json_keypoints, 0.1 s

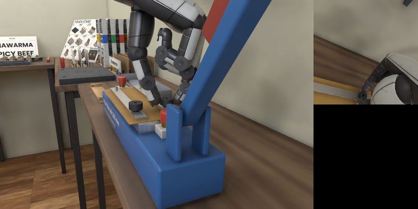R 570 -166 101, 0 1 -100, 94 -33 -1, 5, tips 22 49 176, 22 87 178, 9 64 90, -15 60 80, -31 60 72. Base. Camera 411 -507 205, 37 88 -31, 92 -39 0
{"arm": {"points": [570.8, -168.0, 221.0, 558.3, -162.2, 101.2, 582.3, -170.7, 101.0], "thumb": [21.7, 48.5, 176.5], "index": [22.2, 86.9, 177.7], "middle": [9.4, 63.6, 89.7], "ring": [-14.5, 60.2, 79.9], "little": [-31.0, 59.6, 72.4]}, "base": [0.0, 0.0, 0.000]}

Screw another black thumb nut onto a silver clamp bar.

{"arm": {"points": [571.5, -167.1, 221.6, 562.7, -161.0, 101.7, 579.4, -171.9, 101.6], "thumb": [22.5, 58.2, 173.7], "index": [23.4, 77.7, 175.1], "middle": [9.3, 63.4, 89.7], "ring": [-14.8, 60.5, 79.4], "little": [-30.4, 59.7, 72.5]}, "base": [0.0, -0.1, 0.000]}
